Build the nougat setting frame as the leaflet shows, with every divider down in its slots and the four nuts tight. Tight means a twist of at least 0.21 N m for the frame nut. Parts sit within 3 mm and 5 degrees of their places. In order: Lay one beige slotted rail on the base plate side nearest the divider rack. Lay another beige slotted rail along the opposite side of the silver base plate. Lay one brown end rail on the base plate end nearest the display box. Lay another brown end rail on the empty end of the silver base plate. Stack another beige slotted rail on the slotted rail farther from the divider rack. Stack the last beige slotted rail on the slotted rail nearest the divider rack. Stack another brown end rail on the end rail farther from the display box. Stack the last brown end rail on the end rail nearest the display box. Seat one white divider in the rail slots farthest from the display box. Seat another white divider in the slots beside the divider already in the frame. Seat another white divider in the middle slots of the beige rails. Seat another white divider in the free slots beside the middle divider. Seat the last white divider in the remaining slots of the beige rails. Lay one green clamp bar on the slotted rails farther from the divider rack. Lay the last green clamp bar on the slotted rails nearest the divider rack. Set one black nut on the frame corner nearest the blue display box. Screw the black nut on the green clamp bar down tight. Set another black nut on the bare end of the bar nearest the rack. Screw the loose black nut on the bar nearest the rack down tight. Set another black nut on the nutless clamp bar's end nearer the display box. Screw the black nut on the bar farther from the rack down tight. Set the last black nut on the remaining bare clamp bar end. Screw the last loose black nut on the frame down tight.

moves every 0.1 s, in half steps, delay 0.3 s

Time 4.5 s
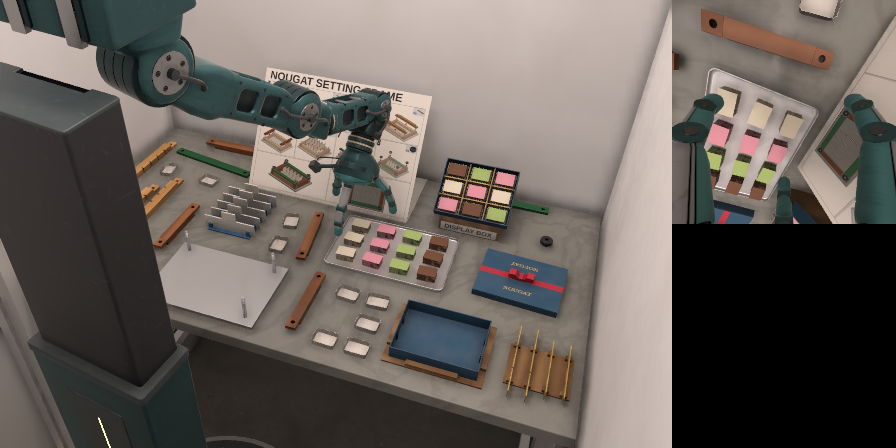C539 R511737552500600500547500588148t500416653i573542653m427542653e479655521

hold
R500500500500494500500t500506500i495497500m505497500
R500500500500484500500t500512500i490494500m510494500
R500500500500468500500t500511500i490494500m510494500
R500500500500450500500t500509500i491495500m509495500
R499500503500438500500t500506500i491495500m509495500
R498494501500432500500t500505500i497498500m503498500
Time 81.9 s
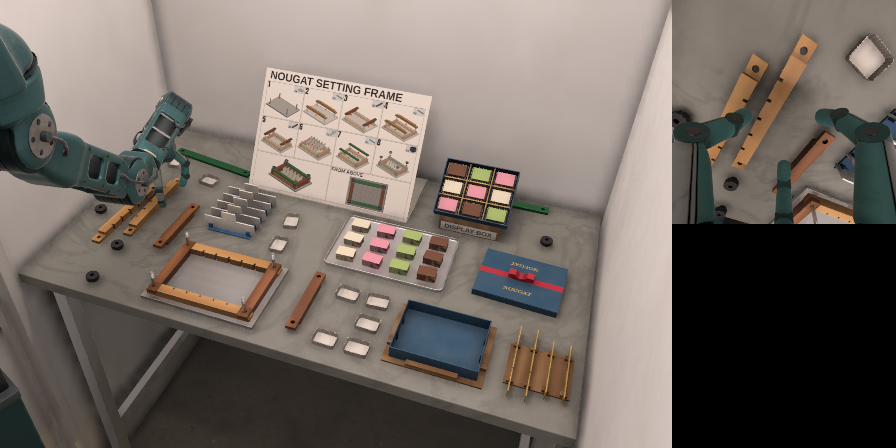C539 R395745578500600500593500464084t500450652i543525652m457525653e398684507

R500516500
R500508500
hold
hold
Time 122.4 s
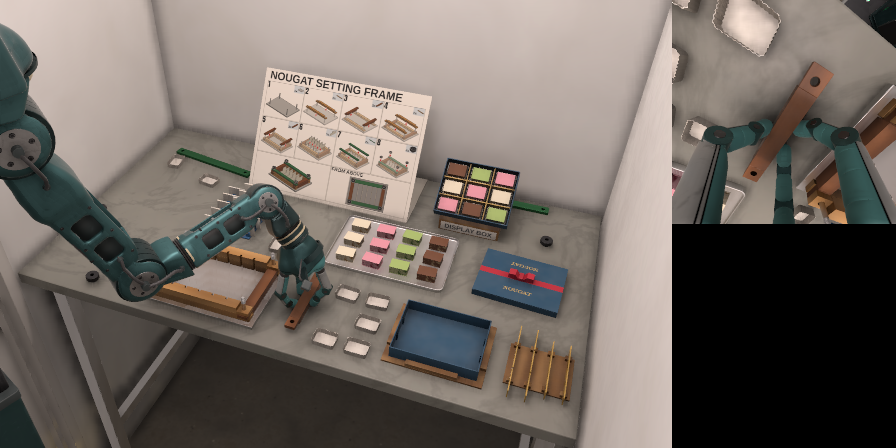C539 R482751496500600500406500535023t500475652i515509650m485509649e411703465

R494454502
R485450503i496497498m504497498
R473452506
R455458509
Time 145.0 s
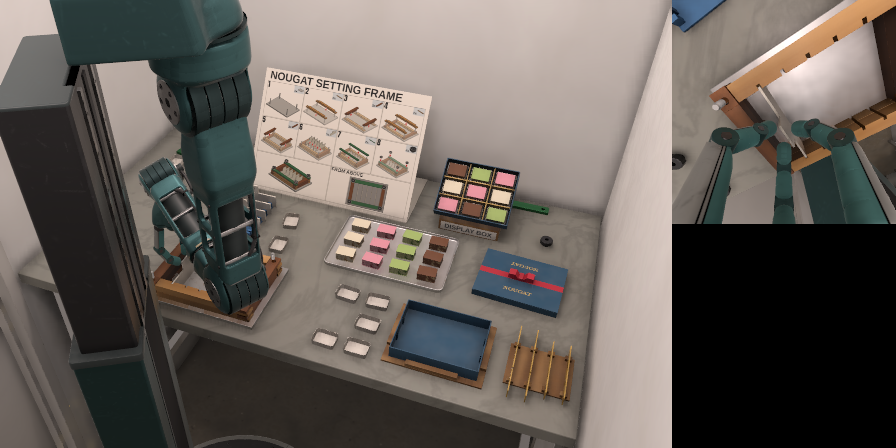C539 R420737515505600494516493401022t500481653i516510652m483510653e457696451

R525488559505556497500
R528492562505566497500
R528494562505570497500
R526498561505570497500
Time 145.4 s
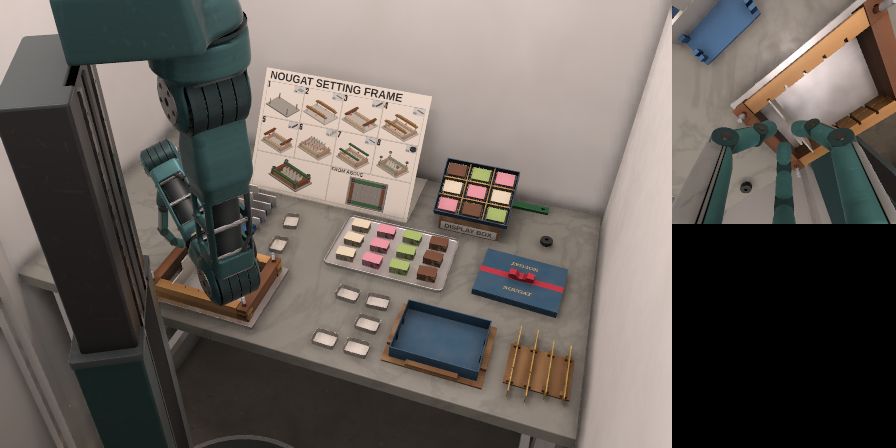C539 R423732524504600494493495400022t500481653i516510652m483510653e452696459

R527500559507568498500
R529502560506568500500
R529504560504570499500
R527504559504570499500
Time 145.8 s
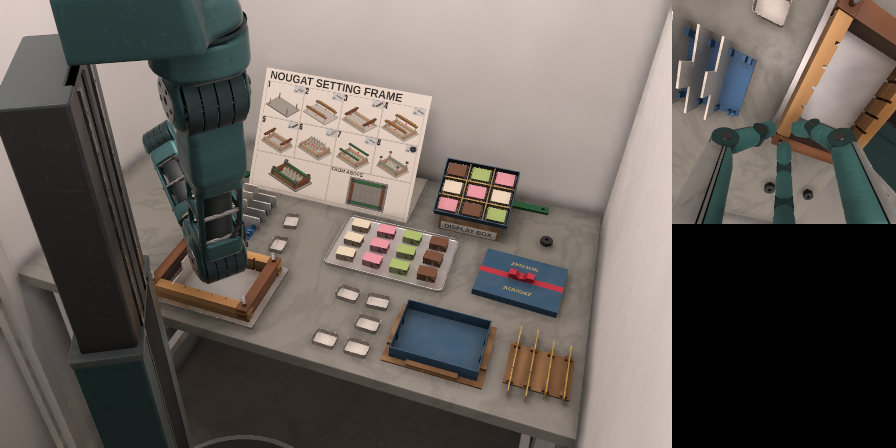C539 R429731538502600496445498417022t500481653i516510652m483510653e446694471

R525504557504568499500
R526504555504558501500
R527508553502544501500
R522512543502528501500
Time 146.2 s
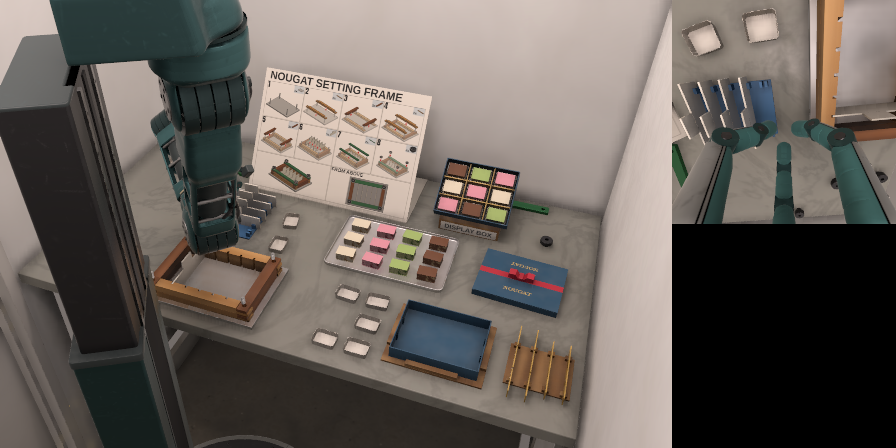C539 R435732551501600499410500456022t500481653i516510652m483510653e443689486

R514514528502514501500
R506512515
hold
hold
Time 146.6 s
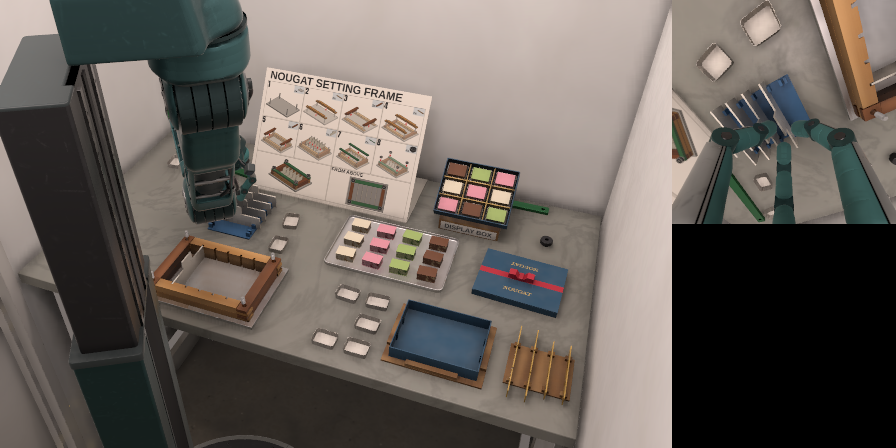C539 R440734561500600500401500483022t500481653i516510652m483510653e442684496

hold
hold
R500506500
R500512500
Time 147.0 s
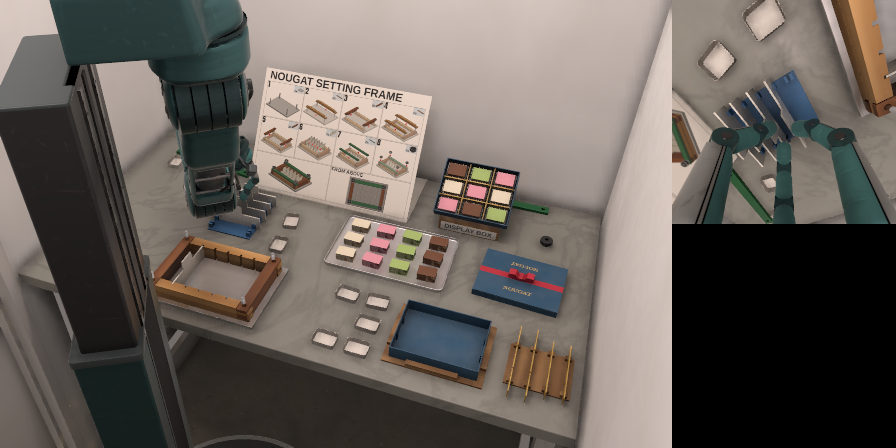C539 R441735562500600500401500484022t500481653i516510652m483510653e442683496

R501516498
R501516498
R501520498
R500522500
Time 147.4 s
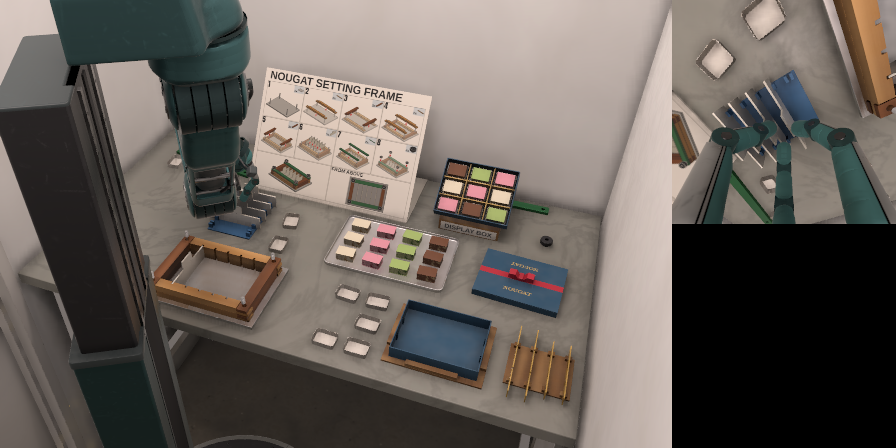C539 R440737562500600501401500484022t500481653i516510652m483510653e442684496

R498522499
R498518499
R500510500
hold
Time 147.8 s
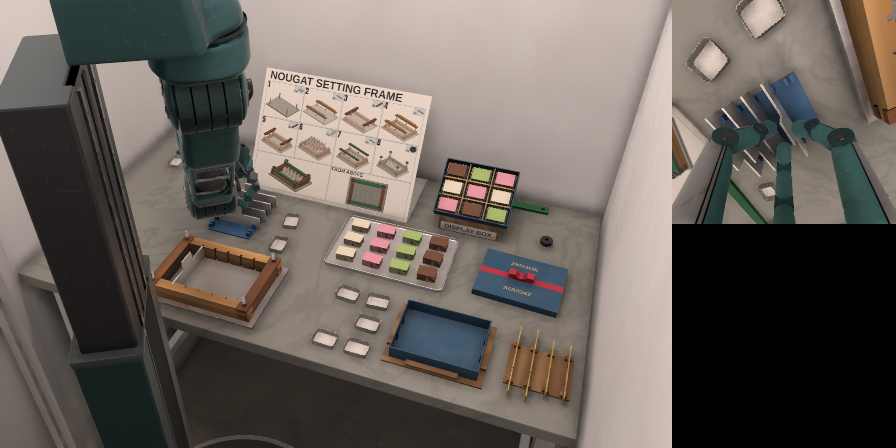C539 R441741562500600500401500484022t500481653i516510652m483510653e442684496

hold
Rt500504500i498499500m503498500
Rt500506500i496498500m505497500
Rt500506500
Rt500506500i496498500m505497500
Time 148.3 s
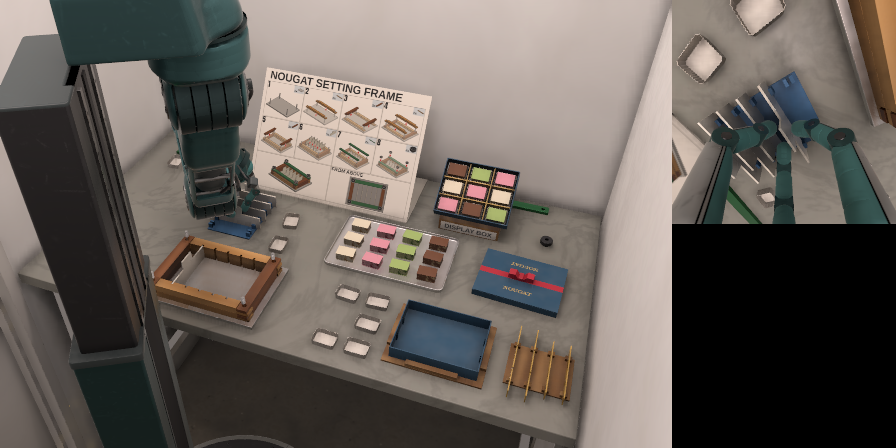C539 R440743562500600500401500484021t500481653i516509652m483510653e442684496

Rt500506500i496498500m505497500
Rt500506500i496498500m505497500
Rt500506500i496497500m505497500
Rt500502499i499499499m504498499
